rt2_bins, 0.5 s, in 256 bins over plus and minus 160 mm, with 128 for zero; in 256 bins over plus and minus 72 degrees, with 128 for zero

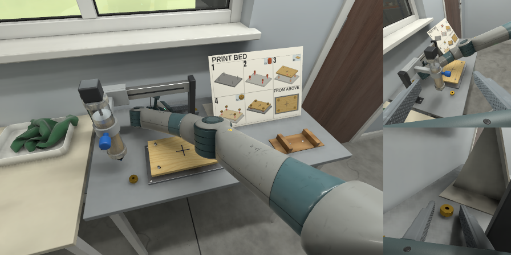R 803 -187 20, 34 -89 -29, -93 -36 0, 51. L 402 311 391, 37 -82 -44, -91 -41 0, 110. Base. Head -14 44. Camera 135 -17 573, 70 -17 -70, -24 -97 0

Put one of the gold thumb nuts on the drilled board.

0 129 126 128 128 127 128 233 128 128 128 128 128 128 36 128 128 128 128 128
